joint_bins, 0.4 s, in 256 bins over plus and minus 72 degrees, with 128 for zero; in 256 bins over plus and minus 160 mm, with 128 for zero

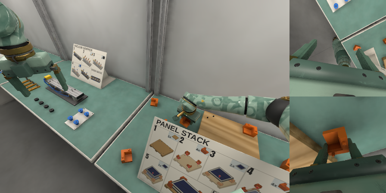R joints 66 54 -90 92 -152 88 -96, 472 -383 47, 15 -28 -95, 89 46 0, 49. L joints 114 36 -101 81 144 -115 82, 522 225 363, 0 0 -100, 0 -100 0, 110. Torso joints 433. Base. Camera 119 -22 618, 72 -20 -66, -26 -96 0

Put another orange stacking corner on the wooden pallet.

133 143 130 128 138 119 104 91 128 128 128 128 128 128 128 255 128 128 128 128
